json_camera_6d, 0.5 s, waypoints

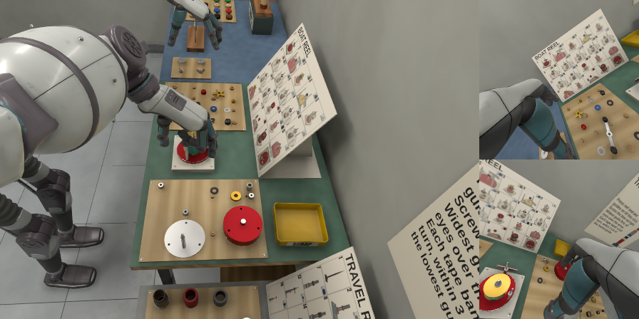R -119 -31 709, -8 62 78, 97 23 -8, 64, tips 22 0 154, 21 115 155, 9 54 93. L -146 -375 975, -9 62 78, -99 -1 -11, 119, tips 21 14 152, 30 -130 154, 6 -130 154. Base. Camera 728, 8 -62 -78
{"right": {"position": [-0.119, -0.031, 0.709], "rotation": [0.229, -0.748, 0.623, 0.970, 0.227, -0.084], "gripper": 0.064, "thumb": [0.022, 0.000, 0.154], "index": [0.021, 0.115, 0.155], "middle": [0.009, 0.054, 0.093]}, "left": {"position": [-0.146, -0.375, 0.975], "rotation": [0.063, 0.785, -0.616, -0.994, -0.007, -0.110], "gripper": 0.119, "thumb": [0.021, 0.014, 0.152], "index": [0.030, -0.130, 0.154], "middle": [0.006, -0.130, 0.154]}, "base": [0.000, 0.000, 0.000]}

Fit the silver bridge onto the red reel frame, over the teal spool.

{"right": {"position": [-0.121, 0.008, 0.699], "rotation": [-0.141, -0.783, 0.605, 0.987, -0.064, 0.147], "gripper": 0.039, "thumb": [0.021, 0.018, 0.154], "index": [0.021, 0.094, 0.155], "middle": [0.009, 0.054, 0.093]}, "left": {"position": [-0.146, -0.375, 0.976], "rotation": [0.063, 0.786, -0.616, -0.994, -0.007, -0.110], "gripper": 0.119, "thumb": [0.021, 0.014, 0.152], "index": [0.030, -0.130, 0.154], "middle": [0.006, -0.130, 0.154]}, "base": [0.000, 0.000, 0.000]}
